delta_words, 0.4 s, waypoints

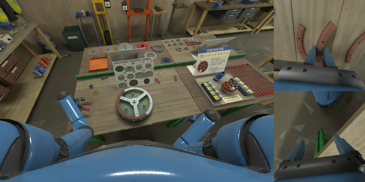R 434 748 176, 0 100 0, -84 0 54, 94. L -511 773 323, 0 100 0, 13 0 -99, 25. Base. Camera 848, 0 83 55, 100 0 0

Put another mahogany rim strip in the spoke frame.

R right 0 L right 76 up 28 away 2 cw 16 close 25 B500500500
